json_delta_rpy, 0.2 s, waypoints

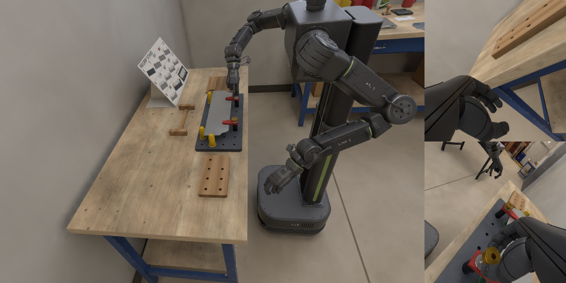R 348 -100 954, 0 0 -100, 0 100 0, 22, tips 13 21 104, 20 56 105, 5 56 105, -9 36 47, -18 35 42. L 193 423 848, 14 9 -99, -85 -50 -17, 22, tips 13 -22 104, 20 -57 105, 5 -57 105, -8 -34 55, -18 -33 50. Base. Camera 278 945 1593, 16 -72 -68, -99 -12 -11

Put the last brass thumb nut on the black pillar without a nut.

{"right": {"position": {"x": -0.2, "y": 0.2, "z": -2.0}, "rotation": {"roll": 0.0, "pitch": 0.0, "yaw": -0.1}, "grip": 0.10, "thumb": {"thumb_x": 1.1, "thumb_y": 12.5, "thumb_z": -3.0}, "index": {"index_x": -0.8, "index_y": -5.4, "index_z": -1.4}, "middle": {"middle_x": 0.0, "middle_y": -6.8, "middle_z": -2.3}, "ring": {"ring_x": 0.6, "ring_y": -0.5, "ring_z": 0.0}, "little": {"little_x": 0.7, "little_y": -1.3, "little_z": 1.3}}, "left": {"position": {"x": 0.0, "y": -0.2, "z": 0.1}, "rotation": {"roll": 0.0, "pitch": 0.1, "yaw": 0.0}, "grip": 0.28, "thumb": {"thumb_x": 0.3, "thumb_y": -0.3, "thumb_z": 0.1}, "index": {"index_x": 0.0, "index_y": 0.7, "index_z": -0.2}, "middle": {"middle_x": 0.0, "middle_y": -0.1, "middle_z": 0.3}, "ring": {"ring_x": 0.0, "ring_y": 0.0, "ring_z": 0.1}, "little": {"little_x": 0.5, "little_y": -0.1, "little_z": -0.6}}, "base": {"forward": 0.4, "left": 0.6, "turn_left": 0.0}}
